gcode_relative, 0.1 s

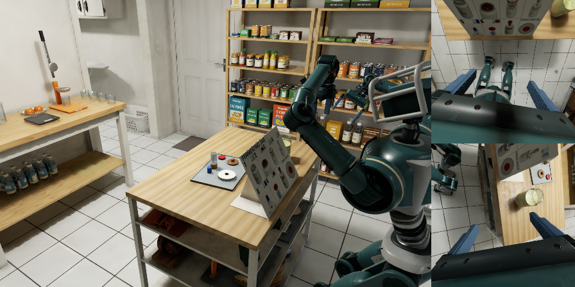R 416 -410 317, 32 41 -85, 84 30 46, 110. L 352 1 431, 0 0 -100, 0 -100 0, 110. Base. Camera -181 1121 840, 65 -63 -42, -70 -71 -1

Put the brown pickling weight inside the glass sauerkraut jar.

T1 G91 G1 X10.2 Y5.6 Z-19.8 A6.0 B2.0 C-6.6 S110.0
